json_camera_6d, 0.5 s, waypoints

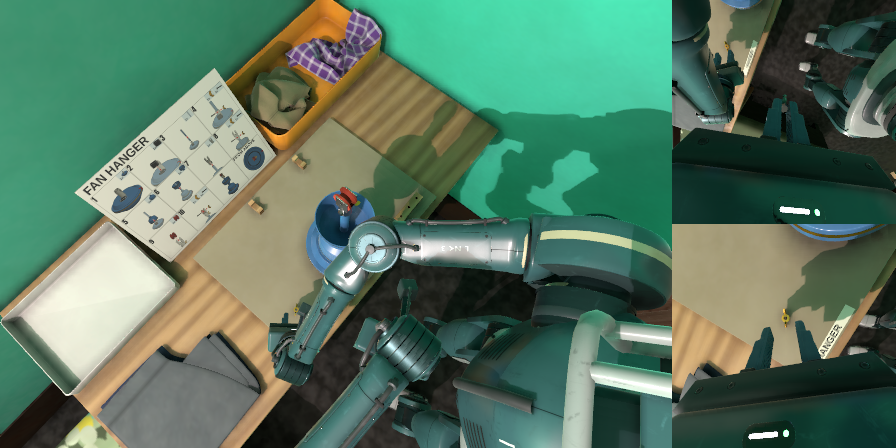R -100 231 968, -9 -20 98, 99 4 10, 32. L 85 214 678, -1 31 95, 91 41 -12, 9. Base. Camera 1059, 0 -30 -95
{"right": {"position": [-0.100, 0.231, 0.968], "rotation": [0.061, -0.978, -0.199, 0.994, 0.042, 0.098], "gripper": 0.032}, "left": {"position": [0.085, 0.214, 0.678], "rotation": [0.423, -0.859, 0.288, 0.906, 0.406, -0.120], "gripper": 0.009}, "base": [0.000, 0.000, 0.000]}

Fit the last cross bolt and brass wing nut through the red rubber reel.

{"right": {"position": [-0.094, 0.233, 0.978], "rotation": [-0.527, -0.813, -0.249, 0.845, -0.532, -0.051], "gripper": 0.032}, "left": {"position": [0.085, 0.214, 0.678], "rotation": [0.423, -0.859, 0.287, 0.906, 0.406, -0.120], "gripper": 0.000}, "base": [0.000, 0.000, 0.000]}
